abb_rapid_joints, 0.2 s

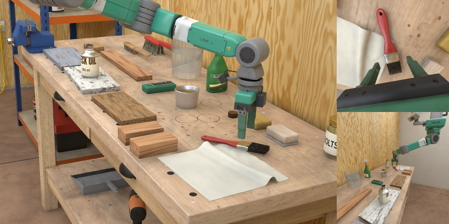R joints -37 70 100 91 -70 -81 -6, 501 -93 58, 0 0 -100, 78 62 0, 74. Torso joints 280. Camera -343 -1272 647, 42 83 -36, 90 -44 3
MoveAbsJ [-37.3,70.3,99.8,91.1,-69.8,-81.2,-5.6], vmax, fine, tool0;
g_MoveTo 73.6;
Set_torso [279.9];

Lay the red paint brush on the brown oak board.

MoveAbsJ [-36.6,68.3,101.0,88.8,-68.0,-79.3,-5.1], vmax, fine, tool0;
